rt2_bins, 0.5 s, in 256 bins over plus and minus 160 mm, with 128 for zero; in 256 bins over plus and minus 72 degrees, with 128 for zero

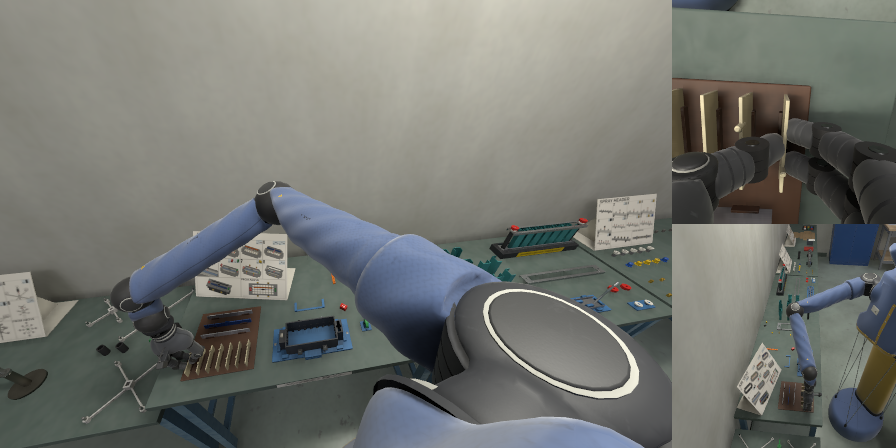R 718 102 34, 1 0 -100, 52 85 1, 0, tips 0 -10 175, 15 9 177, -15 9 177. Base. Camera 125 -60 874, 61 -52 -59, -65 -76 0

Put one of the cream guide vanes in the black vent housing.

0 112 100 171 126 128 128 255 128 128 128 128 128 128 128 128 128 128 128 128
